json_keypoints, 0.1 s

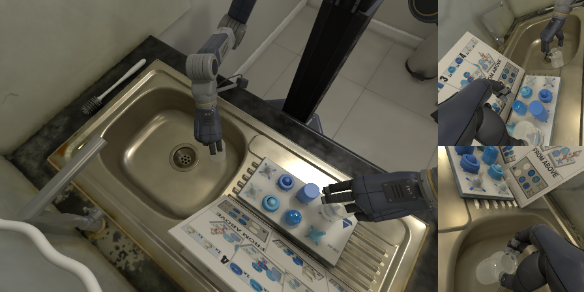R 535 -39 159, 0 3 -100, 71 71 2, 28, tips 15 23 124, 24 68 125, 6 66 125, -10 43 56, -22 42 51. L 496 310 334, -6 -10 -99, -74 67 -2, 76, tips 15 -1 125, 24 -92 125, 6 -93 125, -10 -40 66, -22 -40 59. Base. Camera 748 197 835, -28 -30 -91, -66 75 -4
{"right": {"points": [534.9, -42.3, 279.2, 517.9, -55.7, 158.7, 552.2, -21.5, 159.8], "thumb": [15.1, 23.5, 124.1], "index": [23.7, 67.6, 125.4], "middle": [5.6, 66.3, 125.2], "ring": [-9.7, 43.3, 55.7], "little": [-22.1, 42.1, 50.8]}, "left": {"points": [502.8, 321.1, 453.6, 460.4, 341.9, 333.3, 531.8, 277.6, 335.4], "thumb": [14.6, -1.3, 124.5], "index": [23.6, -92.0, 125.4], "middle": [6.2, -92.7, 125.2], "ring": [-10.1, -40.1, 66.0], "little": [-21.8, -39.5, 59.3]}, "base": [0.0, 0.0, 0.000]}

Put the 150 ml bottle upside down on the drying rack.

{"right": {"points": [535.0, -49.9, 303.6, 522.2, -53.8, 183.2, 546.1, -30.3, 184.6], "thumb": [16.2, 40.4, 120.1], "index": [22.5, 58.6, 123.3], "middle": [5.5, 58.9, 122.6], "ring": [-9.8, 43.5, 55.6], "little": [-21.7, 42.0, 51.0]}, "left": {"points": [510.4, 318.6, 464.0, 459.7, 324.0, 345.2, 535.4, 264.3, 349.4], "thumb": [14.6, -1.4, 124.6], "index": [23.7, -92.2, 125.4], "middle": [6.1, -93.1, 125.0], "ring": [-10.1, -40.1, 65.7], "little": [-21.7, -39.7, 59.3]}, "base": [-0.1, -0.1, 0.000]}
